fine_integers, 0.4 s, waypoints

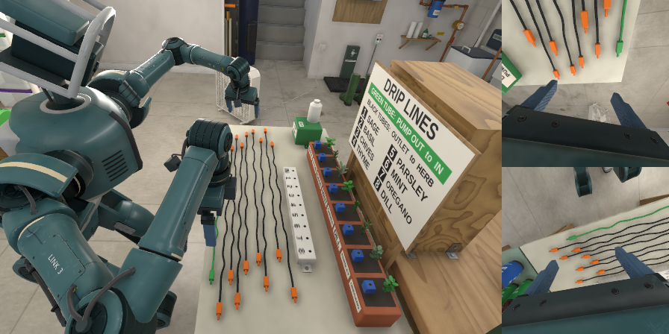R 382 -190 960, 2 -3 -100, 7 100 -2, 106. L 439 402 909, 11 34 -93, -95 32 0, 100. Base. Camera 429 -582 1435, 4 77 -64, 100 -1 6
38225,-19042,96035,1118,31203,-393,10569,43874,40172,90896,-16457,23043,3075,10030,0,0,0

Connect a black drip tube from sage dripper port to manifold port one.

42269,-20737,95300,5189,29833,-1647,8320,46335,38531,90875,-16998,22254,3673,8280,-6,3,-1
